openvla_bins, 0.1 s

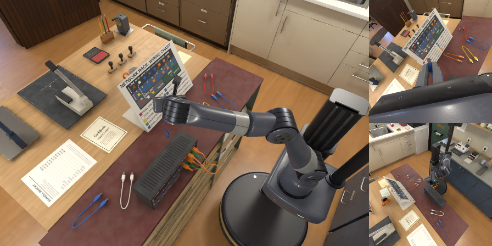R -69 -89 948, -20 -24 95, 98 -10 18, 13. Base. Camera 2005, 0 -58 -82

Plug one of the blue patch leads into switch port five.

133 127 116 129 125 128 0 128 128 128
